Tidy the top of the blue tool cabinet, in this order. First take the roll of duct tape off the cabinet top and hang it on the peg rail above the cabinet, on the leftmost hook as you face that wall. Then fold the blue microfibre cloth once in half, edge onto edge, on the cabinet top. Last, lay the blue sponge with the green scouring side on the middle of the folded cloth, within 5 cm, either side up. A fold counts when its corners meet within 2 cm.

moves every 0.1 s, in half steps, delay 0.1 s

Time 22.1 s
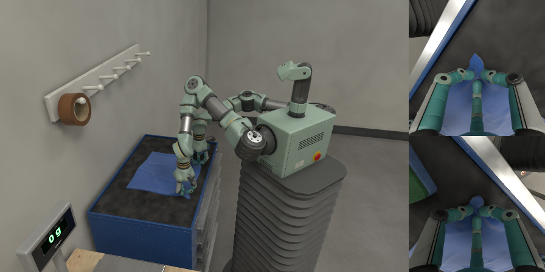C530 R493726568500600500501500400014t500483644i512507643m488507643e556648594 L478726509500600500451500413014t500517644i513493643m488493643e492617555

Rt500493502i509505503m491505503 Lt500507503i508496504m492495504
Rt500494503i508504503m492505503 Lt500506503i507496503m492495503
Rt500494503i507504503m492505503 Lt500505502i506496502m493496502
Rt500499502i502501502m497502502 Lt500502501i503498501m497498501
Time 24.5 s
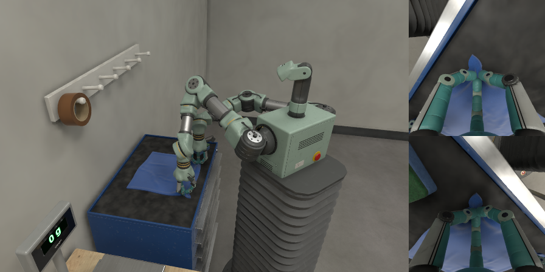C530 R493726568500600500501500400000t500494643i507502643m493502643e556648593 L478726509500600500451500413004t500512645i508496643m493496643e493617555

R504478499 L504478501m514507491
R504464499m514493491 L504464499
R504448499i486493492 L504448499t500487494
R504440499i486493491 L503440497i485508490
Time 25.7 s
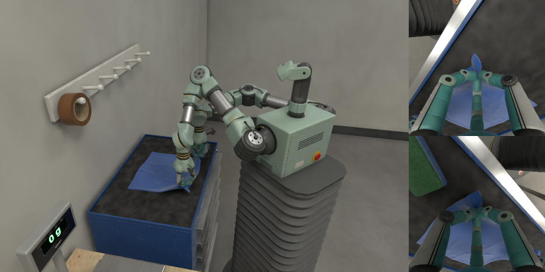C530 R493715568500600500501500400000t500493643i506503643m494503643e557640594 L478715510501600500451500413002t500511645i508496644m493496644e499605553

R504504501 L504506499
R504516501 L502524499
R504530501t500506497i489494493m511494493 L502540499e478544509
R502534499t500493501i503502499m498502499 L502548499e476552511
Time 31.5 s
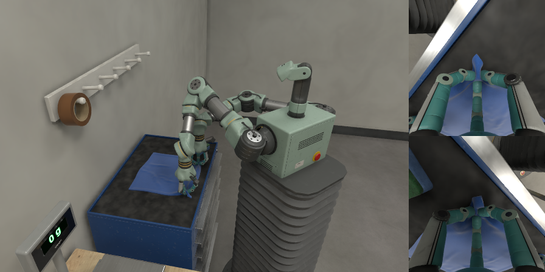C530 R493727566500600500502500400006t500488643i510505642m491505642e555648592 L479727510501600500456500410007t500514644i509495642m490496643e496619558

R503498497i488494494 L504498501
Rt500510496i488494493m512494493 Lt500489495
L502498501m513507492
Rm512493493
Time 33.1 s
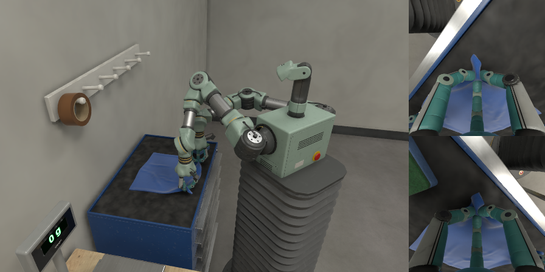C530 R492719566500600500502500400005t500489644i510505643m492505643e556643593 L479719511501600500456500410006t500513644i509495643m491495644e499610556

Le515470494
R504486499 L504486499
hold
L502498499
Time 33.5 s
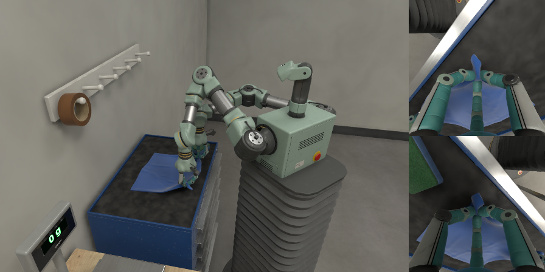C530 R493715566500600500502500400005t500489644i510505643m492505643e556640593 L480715511501600500456500410006t500513644i509495643m491495644e501606555

hold
hold
hold
R506496500 L506496498
hold
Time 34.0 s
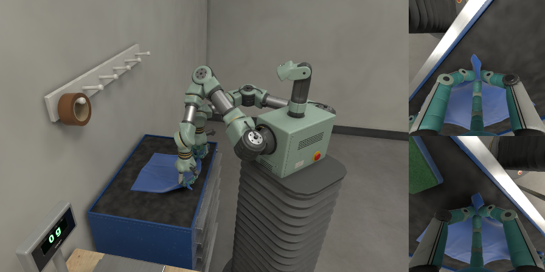C530 R493715566500600500502500400005t500489644i510505643m492505643e556640593 L479715511501600500456500410006t500513644i509495643m491495644e501606555

hold
hold
hold
Le495490491
Le489478478
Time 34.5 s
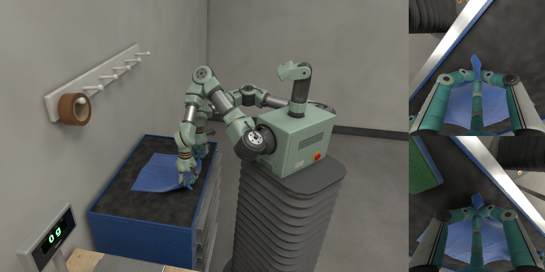C530 R493715566500600500502500400005t500489644i510505643m492505643e556640593 L480715511501600500456500410006t500513644i509495643m491495644e501605554

R504496499 L504496499e485468469
R510478497499498504500 L510480499496500495500e503464476
R520456498498498507500 L516458499494498487500e525456486
R531430499498498509500 L527432500489498478500e547446488
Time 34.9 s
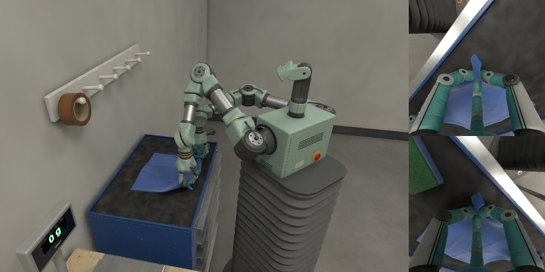C530 R493714565499600500503500400005t500489644i510505643m492505643e557638595 L480713511502600499456500410006t500513644i509495643m491495644e501598550

R538414501497500511500 L534414501485498471500e558446491
R542402500498500513500 L537400499484500467500
R543394498496498514500 L539394497482498466500
R543392498498498513500 L540390494482498468500i485508491
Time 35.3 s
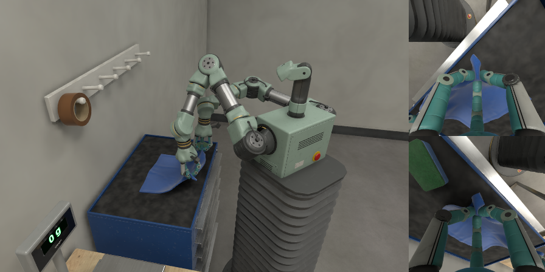C530 R499699566492600498503499400005t500489644i510505643m492505643e565628603 L486699511519598492457501410006t500513644i509495643m491496644e512589548

R541390498498498513500 L540390494483498472500
R542390500498498513500 L540388494487500479500e564460485
R541388498495498512500 L541388496491500484500e568442463
R541388498497500511500 L541388498493500492500e573424435
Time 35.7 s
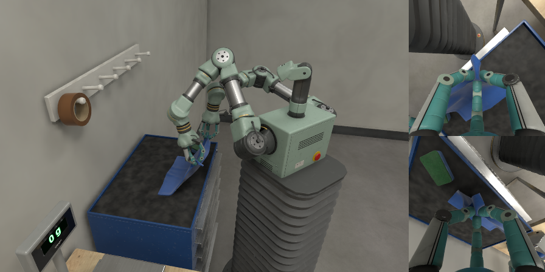C530 R505680566484599497505498400005t500489644i509505643m491505643e574616608 L493679510533593483457499410006t500513644i509495644m491496644e525581546

R539388499497500511500 L541390498e575422422
R535398498498500509500 L537400498496500499500e571432421
R529416500498500507500 L530416497e557448431
R519444501 L520444498e535468450
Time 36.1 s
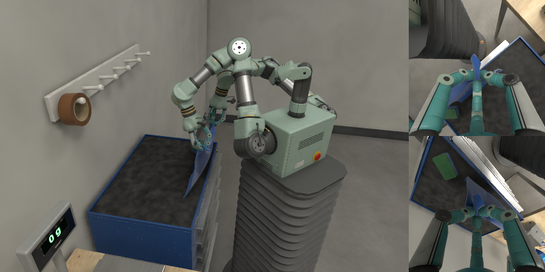C530 R512661565477597495505496400005t500489644i509505643m491505643e582607609 L499661510535592480457497410006t500513644i509495644m491496644e538568532

R509470502499500502500 L510470499e514486475
Le500498494
Rt500510495
hold
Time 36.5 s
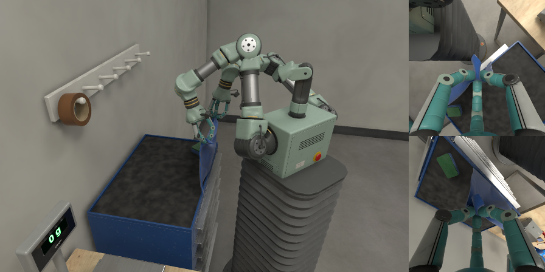C530 R513656566476597495505496400005t500489644i509505643m491505643e584605609 L501656510535591480457497410006t500513644i509495644m491496644e540566528

hold
hold
L506498498
Rm514492492
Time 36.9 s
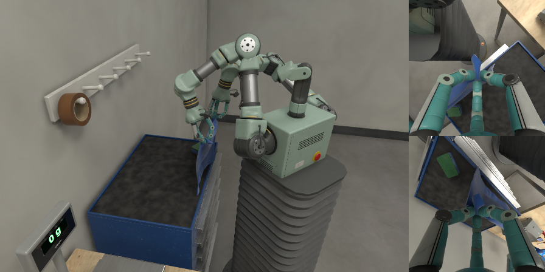C530 R513656565476597495505496400005t500489644i509505643m491505643e584605609 L501656510536591480457497410006t500513644i509495644m491496644e540566528

hold
hold
Rt500511495i486492492
R504498499
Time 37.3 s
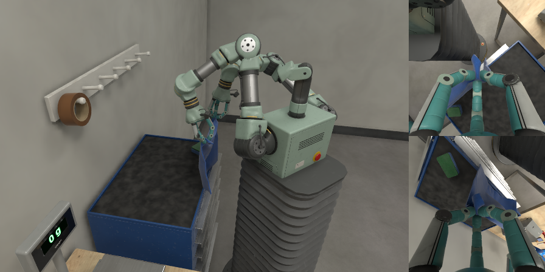C530 R513656566476597495505496400005t500489644i510505643m492505644e584605609 L501656510536591480457497410006t500513644i509495644m491496644e540566528

Rm514492491
hold
Rt500510495i485491491
Rt500510495
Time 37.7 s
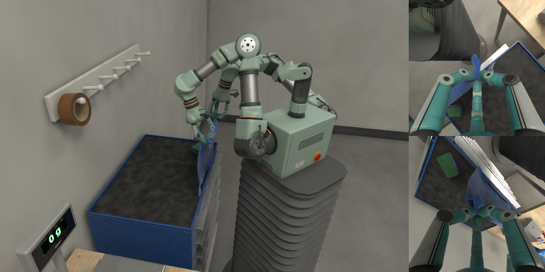C530 R513656565476597495505496400004t500491644i510506644m492504644e584605609 L501656510536591480457497410006t500513644i509495644m491496644e540566528

hold
Rm515492490
Rt500511494
hold
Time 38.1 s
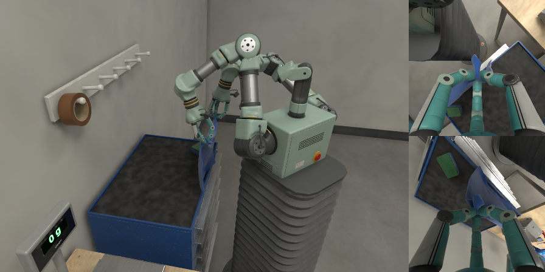C530 R513656566476597495505496400003t500491644i509506644m492503644e584605609 L501656510536591480457497410006t500513644i509495644m491496644e540566528

Ri484491490
hold
hold
hold
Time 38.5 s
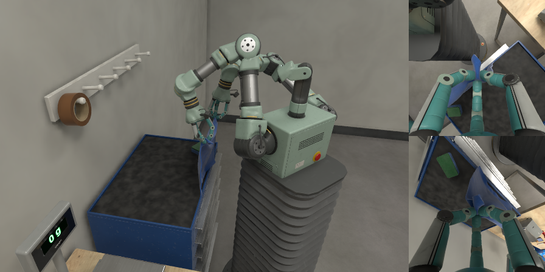C530 R513656566476597495505496400003t500491644i509506644m492503644e584605609 L501656510536591480457497410006t500513644i509495644m491496644e540566528

hold
hold
hold
hold
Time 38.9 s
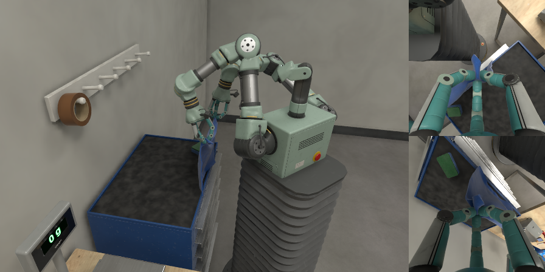C530 R513656566476597495505496400003t500491644i509506644m492503644e584605609 L501656510536591480457497410006t500513644i509495644m491496644e540566528

hold
hold
hold
hold
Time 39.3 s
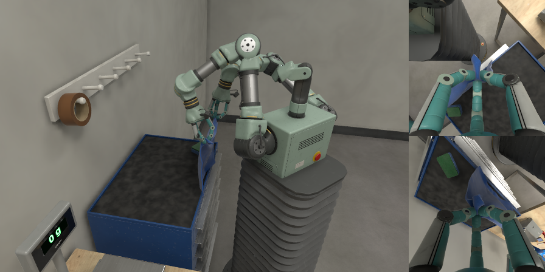C530 R513656566476597495505496400003t500491644i509506644m492503644e584605609 L501656510536591480457497410006t500513644i509495644m491496644e540566528

hold
hold
hold
hold
hold
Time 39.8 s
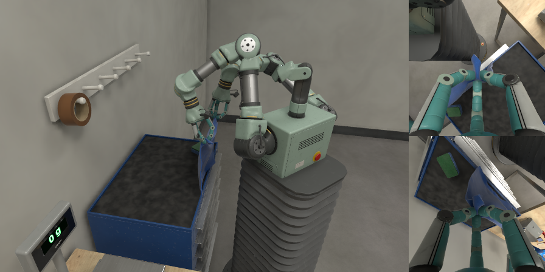C530 R513656566476597495505496400003t500491644i509506644m492503644e584605609 L501656510536591480457497410006t500513644i509495644m491496644e540566528

hold
hold
hold
hold
hold
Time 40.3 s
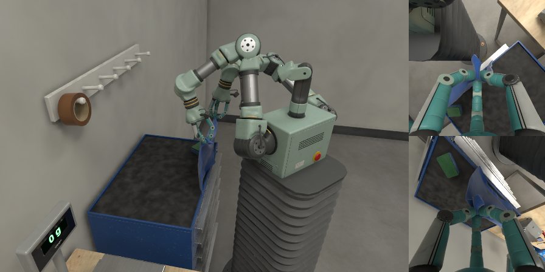C530 R513656566476597495505496400003t500491644i509506644m492503644e584605609 L501656510536591480457497410006t500513644i509495644m491496644e540566528

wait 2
R486514502501500496500 L488514501
R468530505502500491500 L468528505502500501500
R443542511502500491500 L443540511506500505500
R423542514503500495500 L424542512508500506500e420516511
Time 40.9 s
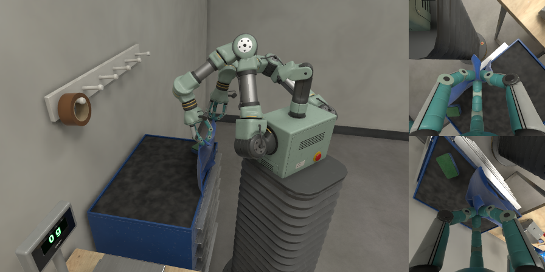C530 R508661567480598495505496400003t500491644i509506644m492503644e579607607 L496660511535592481457498410006t500513644i509495644m491496644e534568530

R413540515 L414540513509500508500e416518506
R413538515 L414538513507498510500e418522503
R417538514501500502500 L417538514508498512500
R419540515499500504500 L421540515508498512500
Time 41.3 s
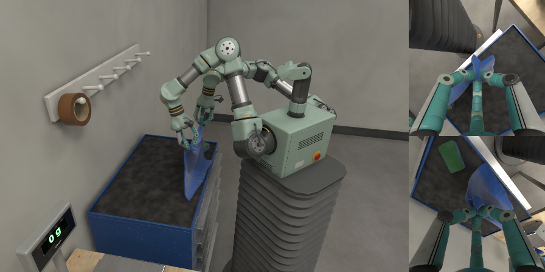C530 R492668569481598496505496400003t500491644i509506644m492503644e569613600 L480668514531594486458500409006t500513644i509495644m491496644e520571531

R423548516499500511500 L423550516508500514500
R426558518499500517500 L425560514509500518500
R428568517496500522500 L429570515511500522500t500488494
R432572516495500526500 L431574514511500524500e437536504
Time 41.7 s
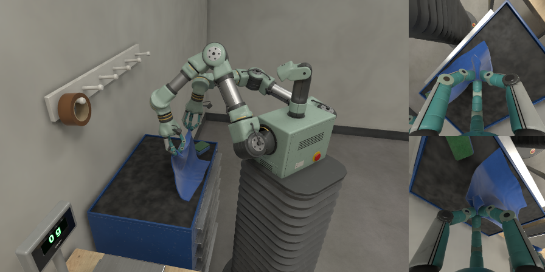C530 R478678572474596494505495400003t500491644i509506644m492503644e561623596 L466678516522597491458501409006t500513644i509495644m491496644e508577532

R434576515494500529500 L435578513509500524500e437536500
R437576514494500529500 L436578510509500524500e436538496
R445578510495502526500 L444580508509500524500
R462576507497502518500 L460578506509500522500m515508490
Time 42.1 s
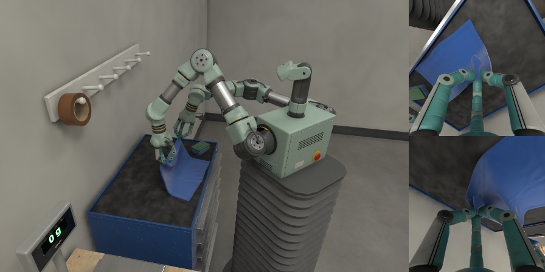C530 R466692575459591491506493400003t500491644i509506644m492503643e559637597 L454693519509600496458500409006t500512645i509495644m491495644e497583532

R501562498502500499500 L504562499506500515500
R543540491505500480500 L545540491
R563520486507500473500 L567520489500500500500
R561508486505500476500 L563508488
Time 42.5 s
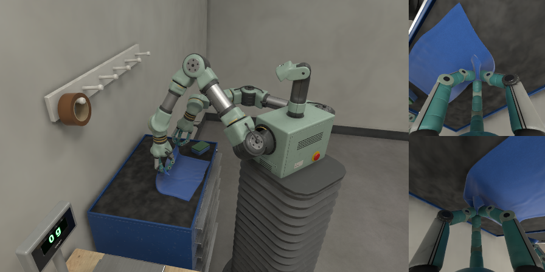C530 R468701575464593492506494400003t500491644i509506644m492503643e558641597 L457702518503600499458500409006t500512645i509495643m491495644e494584529

R539504491504500484500 L541502492
R520500496502500491500
hold
hold
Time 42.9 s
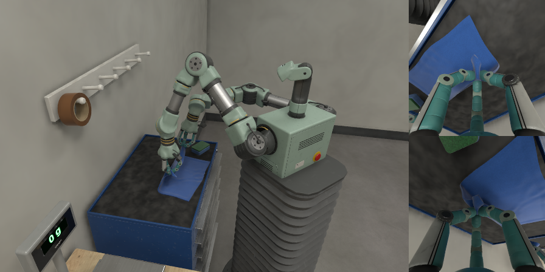C530 R473702573471595494505495400003t500491644i509506644m493503643e558640596 L462703517503600499458500409006t500512645i509495643m491495644e495583529

L502498499
hold
hold
R523506493502504493500 L517506495500504500500
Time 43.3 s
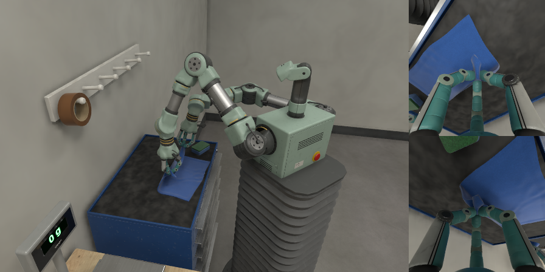C530 R473702573471596494505495400003t500491644i509506644m493503643e558639596 L461703517504600498458500409006t500512645i509495643m491495644e495583529

R541518484502506485500 L530518487500506500500
R558530477504510478500 L541528482502510499500
R564532471503510474500 L546530478502510499500
R568532470505512474500 L548530480502510499500
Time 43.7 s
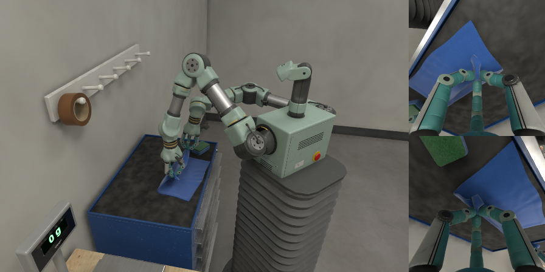C530 R481707570482598497500496400003t500491644i509505644m493503643e558639596 L467707515504600499453501412006t500512645i509495643m491496644e491583524

R568532470504510472500 L549532481500510500500e469514480
R564530475505510474500 L545530483500510500500e478522504
R555528480504508478500 L539528484500510500500e485528527
R536528487502506487500 L526526490501506502500e487532535
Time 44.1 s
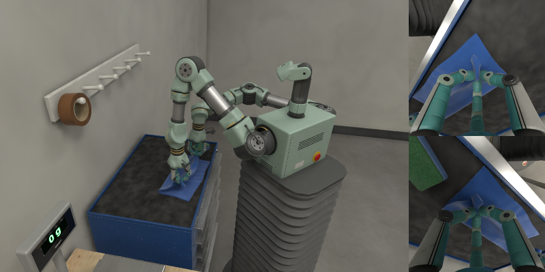C530 R492713566497600500494500400002t500491644i509505644m493503643e557639595 L474713512504600499448501414006t500512645i509495643m491496644e486585521

R519528494 L513528494e487536539
R504530499m514493491 L505530496501500504500e488542543
R500530500 L501532498501500504500e489546547
R498530501 L500532500502500506500e494548550
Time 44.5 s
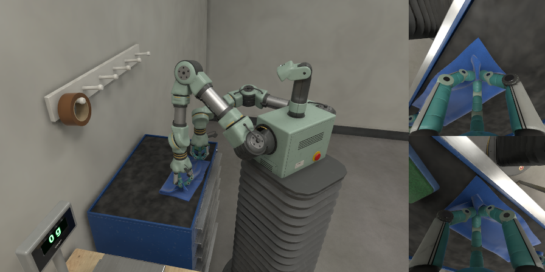C530 R494719565500600500492500400002t500491644i509505644m493503643e556642594 L475718511503600499447501415006t500512645i509495643m491496644e485592528

R500526500 L500528500e495548547
R502518499499500502500 L502518499501500504500e498534534
L504508499e498518515
hold
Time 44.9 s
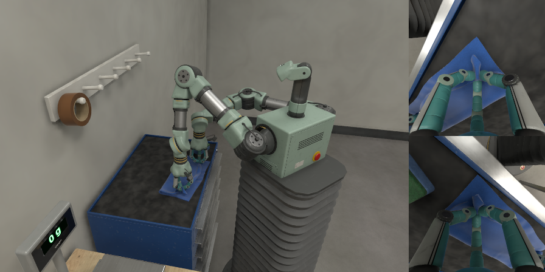C530 R493722565499600500492500400002t500491644i509505644m493503643e556645594 L474722511501600500447500415006t500512645i509495643m491496644e485598535

hold
hold
R500482500 L500482500e508488498
R498468501 L498468501e518476497
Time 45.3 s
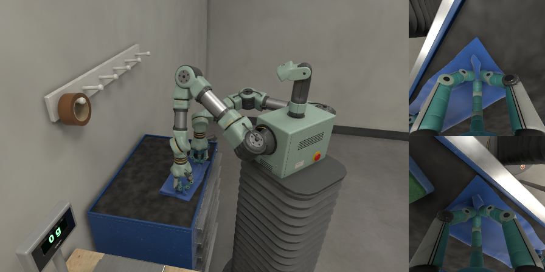C530 R493722565499600500492499400002t500491644i509505644m493503643e556645594 L475722511501600500447500415006t500512645i509495643m491496644e485597535

R495456504 L492456502500500500500e526466495
R491456505499500504500 L488456503499500496500e527472500
R485458506498500507500 L478460509498502492500e528488519
R479460508499500511500 L470462511496500487500e531510541
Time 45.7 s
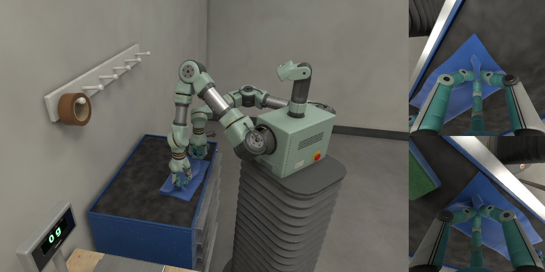C530 R491715566497600499492499400002t500491644i509505644m493503643e556641594 L472715512502600500447501415006t500512645i509495643m491496644e490592535

R478466509497500511500 L465466510494500485500
R481474508499500511500 L471472508494500485500
R499490502499500502500 L494490502496500495500e508522529
R517506495502500493500 L519508494501500504500e504518520
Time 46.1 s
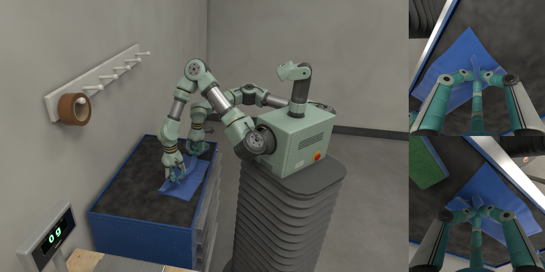C530 R487711568492600498492498400002t500491644i509505644m493503643e557639594 L466710514510599496447502415006t500512645i509495643m491496644e494594541

R531518487502500487500 L536520487503500512500e503518518
R533524486504500486500 L537524485506500513500e499522519
R524526491 L526524490e499530523
R512526497501500496500 L513526494502500508500e493538525
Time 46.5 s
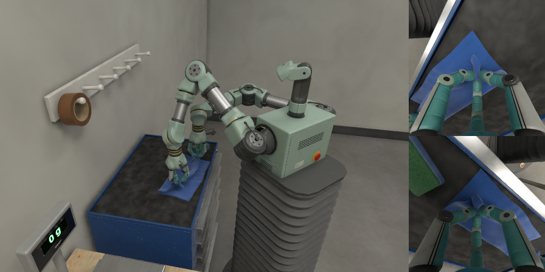C530 R492715566499600500492500400002t500491644i509505644m493503643e556640593 L472715512504600499447501415006t500512645i509495643m491496644e494597544

R502528499 L502528499e493542527
R500528500 L500528500501500504500e491544526
R500528500 L500528500501500504500e493546525
R500526500501500502500 L501526498501500504500e495544524
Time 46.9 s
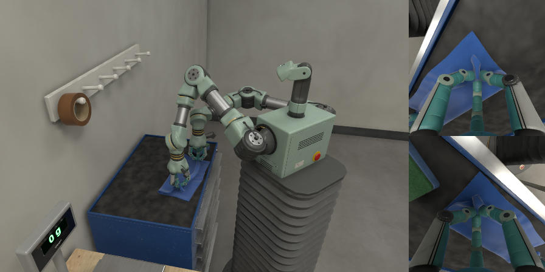C530 R492720566500600500492500400002t500491644i509505644m493503643e555644593 L471720513502600499447500415006t500512645i509495643m491496644e493604548

R502516499 L502516499501500504500
hold
R504498501
L504498499
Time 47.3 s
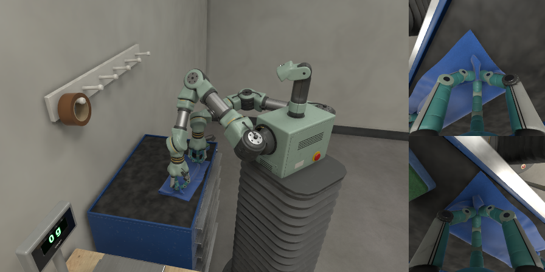C530 R492722566499600500492500400002t500491644i509505644m493503643e555646592 L471722513500600500447500415006t500512645i509495643m491496644e493608550

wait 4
L502498501
hold
hold
hold
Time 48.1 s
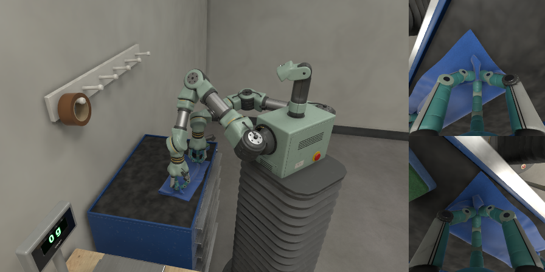C530 R492722566499600500492500400002t500491644i509505644m493503643e555646592 L471723513500600500447500415006t500512645i509495643m491496644e493608550

R504482499 L504482499e513498509
R502468499 L504468499e523494514
R502456499 L502456499e528482511
R502456499 L504456499e524476503
